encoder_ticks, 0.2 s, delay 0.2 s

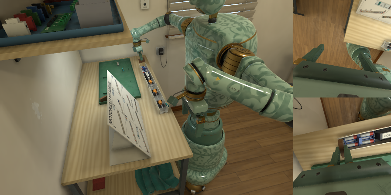R joints 75 89 -84 96 120 -101 -142, 339 -544 85, -17 0 -99, -2 100 0, 13. L joints 107 91 -83 133 147 -128 89, 310 384 247, 0 1 -100, 0 -100 -1, 110. Torso joints 342. Base. Camera 539 814 735, -13 -78 -61, -98 21 -6
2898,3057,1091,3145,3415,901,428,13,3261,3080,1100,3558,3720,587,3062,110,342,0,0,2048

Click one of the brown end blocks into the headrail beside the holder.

2895,3057,1089,3140,3412,908,418,0,3261,3080,1099,3558,3719,587,3062,110,342,0,0,2048
